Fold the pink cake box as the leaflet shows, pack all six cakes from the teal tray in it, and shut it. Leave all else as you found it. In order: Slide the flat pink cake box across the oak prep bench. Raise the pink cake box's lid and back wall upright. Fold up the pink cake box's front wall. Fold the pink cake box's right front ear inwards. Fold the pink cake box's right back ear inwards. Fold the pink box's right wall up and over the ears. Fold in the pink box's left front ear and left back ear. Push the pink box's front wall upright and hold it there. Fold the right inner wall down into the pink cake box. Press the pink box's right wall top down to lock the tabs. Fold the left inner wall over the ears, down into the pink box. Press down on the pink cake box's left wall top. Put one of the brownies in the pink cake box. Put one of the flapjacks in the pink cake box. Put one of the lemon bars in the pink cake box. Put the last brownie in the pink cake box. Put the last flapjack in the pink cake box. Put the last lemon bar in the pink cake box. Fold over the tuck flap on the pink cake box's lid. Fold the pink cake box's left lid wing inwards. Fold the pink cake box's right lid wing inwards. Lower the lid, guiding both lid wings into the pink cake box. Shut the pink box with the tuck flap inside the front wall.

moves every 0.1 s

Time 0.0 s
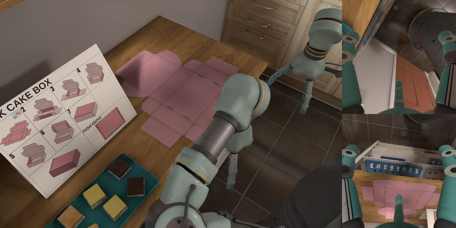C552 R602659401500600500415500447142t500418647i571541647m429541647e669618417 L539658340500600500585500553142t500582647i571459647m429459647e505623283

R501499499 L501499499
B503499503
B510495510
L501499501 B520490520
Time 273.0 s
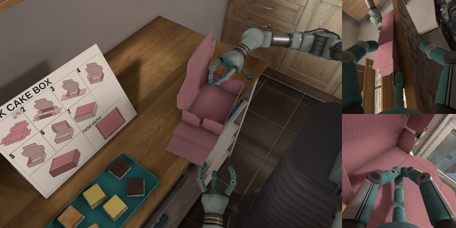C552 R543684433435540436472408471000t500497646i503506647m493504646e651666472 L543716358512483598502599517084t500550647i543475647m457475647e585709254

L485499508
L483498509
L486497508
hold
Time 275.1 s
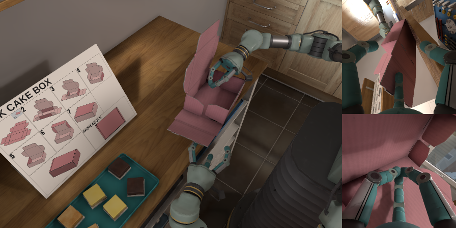C552 R543685433435538435473408473000t500496646i503506647m493504646e651667471 L536691365542504590498600496084t500550647i543475647m457475647e553691253

L490478522495509503500
L487481524497507502500
L485484526498506501500
L484486527498505501500
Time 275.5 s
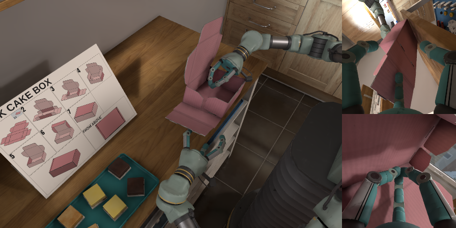C552 R543686433434537434473407474000t500496646i503506647m493504646e652668471 L532685373549508586496600493084t500550647i543475647m457475647e543687262

L485489527
L486491527498501501500
L489492525498499501500
L491492524498497501500e492501524
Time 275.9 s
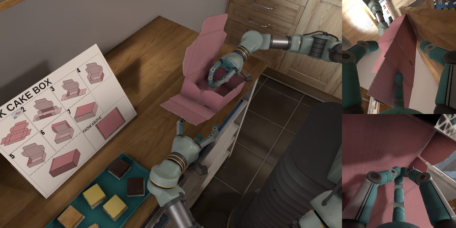C552 R543686433434537434474407474000t500496646i503506647m493504646e652668471 L527683381551510585495599491084t500550647i543475647m457475647e537686272

L496492522498495502500
L499492519499494501500
L502493513499495501500
hold
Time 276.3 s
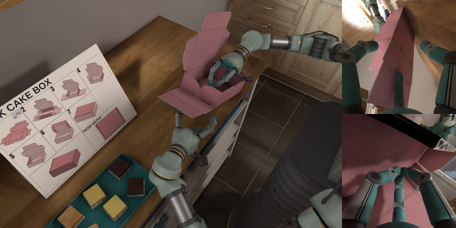C552 R543686433434537434474407474000t500496646i503506647m493504646e652668471 L526681387546512588495599489084t500550647i543475647m457475647e536687276

hold
hold
hold
R499498500504499496500
R497497501508498492500
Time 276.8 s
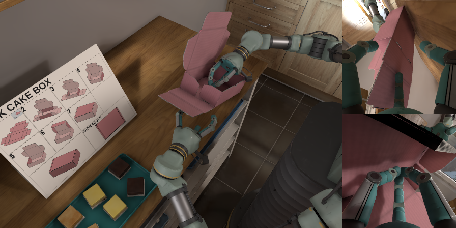C552 R543686433434537434473407474000t500496646i503506647m493504646e652667471 L526681388545513588495599489084t500550647i543475647m457475647e536687277

R495496502511498489500
R495497503513498488500
R495497503513498488500
R495497503513499487500
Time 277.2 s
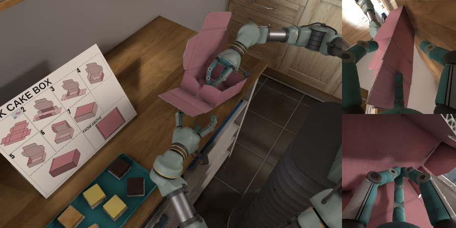C552 R541686434441552438464414463000t500496646i503506647m493504646e646658473 L526681388545513588495599489084t500550647i543475647m457475647e536687277

R494498502513499487500
R494498500513499487500
R493500499514500487500
R493501497513500488500
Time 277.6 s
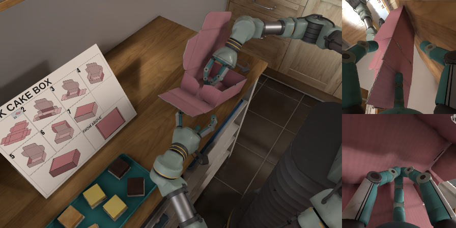C552 R539686434450568446454426451000t500496646i503506647m493504646e638649472 L526681388545513588495599489084t500550647i543475647m457475647e536687277

R493503496512500490500
R495505496510500491500
R496507496508500493500
R496508496507500494500
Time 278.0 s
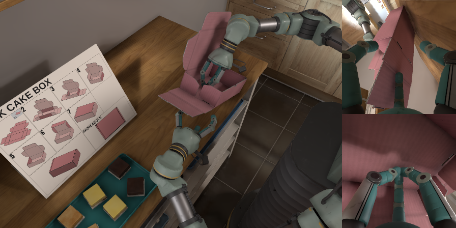C552 R537688434459580456445440441000t500496646i503506647m493504646e631643470 L526681387545513588495599489084t500550647i543475647m456476647e536687277

R496510495506500494500
R496511494506500495500
R496513494505500495500 Lm501497500
R497514494505500496500 Lm501496500
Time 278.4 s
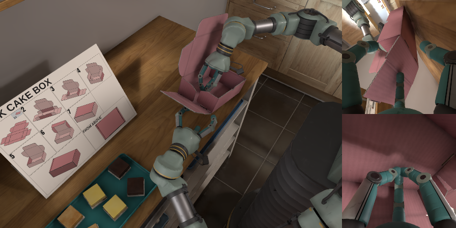C552 R535691432464585462442448438000t500497646i503506647m493504646e626641468 L526681387545513588495599488084t500550647i543475647m456478646e536687276

R498514494504500496500 Lm501495500
R498514495504500496500
R498513496504500496500 Lm500495500
R498512496504500497500
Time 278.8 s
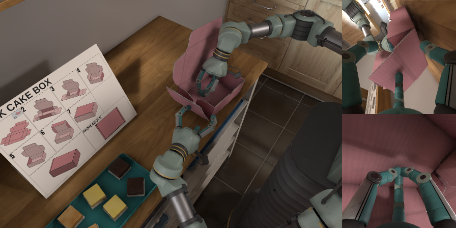C552 R534696431468588466440453435000t500497646i503506647m493504646e622641466 L526681387545513588495599489084t500550647i543475647m457475646e536687276

R499510497
R500509499502500498500
R500509499
R500508499501500499500
